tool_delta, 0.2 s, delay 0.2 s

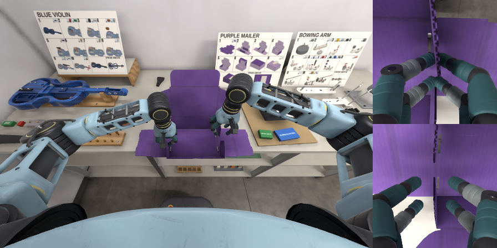R 153 458 294, -1 100 1, -100 -1 -3, 33, tips 19 -25 131, 19 25 131, -19 24 131, -19 -25 131. L -82 500 262, 0 100 0, -100 0 -2, 0, tips 19 8 130, 19 -5 129, -19 -4 129, -19 5 129. Base. Head 0 55. Camera 541, 0 82 57, 100 0 0

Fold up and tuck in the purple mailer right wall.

R537435488454501500501t500500500i500500500m500500500r500500500 L496498522500501500500t500491496i500514493m500512494r500487494 B500500500
